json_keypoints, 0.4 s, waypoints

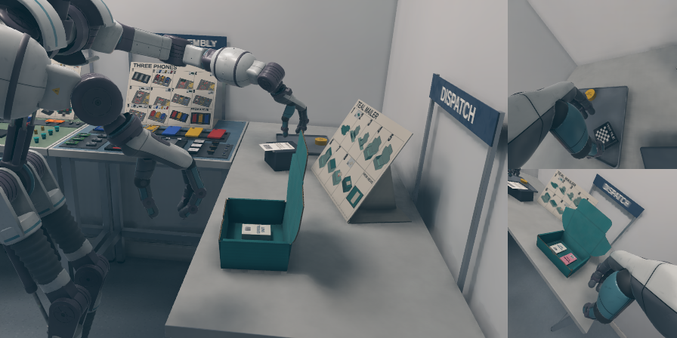R 484 -492 1049, 0 0 -100, 95 32 0, 36, tips 21 30 153, 30 86 154, 6 86 154. L 768 492 935, 0 0 -100, -74 -67 0, 60, tips 21 -18 153, 30 -98 155, 6 -99 155. Base. Camera 672 -1303 1447, -3 93 -36, 100 5 4
{"right": {"points": [483.6, -492.5, 1169.3, 457.5, -501.3, 1049.3, 510.3, -483.6, 1049.4], "thumb": [21.3, 29.9, 153.3], "index": [30.0, 85.8, 154.3], "middle": [5.6, 86.3, 154.3]}, "left": {"points": [768.1, 492.4, 1055.0, 738.4, 464.9, 935.0, 797.9, 518.9, 934.9], "thumb": [21.3, -17.8, 153.4], "index": [29.7, -98.3, 154.9], "middle": [5.5, -98.9, 154.8]}, "base": [0.0, 0.0, 0.000]}

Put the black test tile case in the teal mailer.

{"right": {"points": [482.6, -492.7, 1169.7, 456.4, -501.5, 1049.6, 509.5, -483.7, 1049.8], "thumb": [21.7, 29.8, 153.3], "middle": [5.7, 86.8, 154.3]}, "left": {"points": [764.5, 491.0, 996.4, 733.6, 462.6, 876.4, 795.6, 519.3, 876.5], "thumb": [21.3, -15.3, 153.4], "index": [29.7, -100.3, 154.9], "middle": [5.5, -100.4, 154.8]}}
